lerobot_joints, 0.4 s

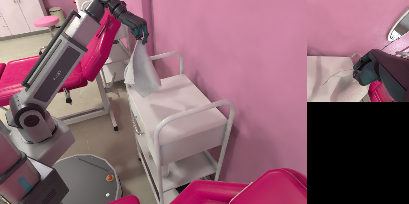R joints 28 128 96 139 98 -135, 464 -360 1088, 0 -18 -98, -1 -98 18, 1, tips 17 42 120, 25 59 122, 6 56 123, -8 29 64, -17 31 56. Torso joints 412. Camera -300 -795 1453, 68 36 -63, 42 -90 -7
{"j1.pos": 28.3, "j2.pos": 127.9, "j3.pos": 96.0, "j4.pos": 139.2, "j5.pos": 98.5, "j6.pos": -134.8, "grip.pos": 1, "thumb_x.pos": 16.9, "thumb_y.pos": 41.8, "thumb_z.pos": 119.9, "index_x.pos": 24.5, "index_y.pos": 58.8, "index_z.pos": 122.0, "middle_x.pos": 6.3, "middle_y.pos": 56.5, "middle_z.pos": 122.5, "ring_x.pos": -7.7, "ring_y.pos": 29.0, "ring_z.pos": 63.9, "little_x.pos": -17.1, "little_y.pos": 31.3, "little_z.pos": 56.4, "t1.pos": 412.0}

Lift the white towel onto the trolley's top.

{"j1.pos": 28.3, "j2.pos": 127.9, "j3.pos": 96.1, "j4.pos": 139.2, "j5.pos": 98.5, "j6.pos": -134.8, "grip.pos": 0, "thumb_x.pos": 17.4, "thumb_y.pos": 54.1, "thumb_z.pos": 114.6, "index_x.pos": 22.4, "index_y.pos": 49.5, "index_z.pos": 119.1, "middle_x.pos": 5.3, "middle_y.pos": 48.3, "middle_z.pos": 118.8, "ring_x.pos": -7.9, "ring_y.pos": 29.2, "ring_z.pos": 63.1, "little_x.pos": -16.7, "little_y.pos": 31.3, "little_z.pos": 57.0, "t1.pos": 412.0}
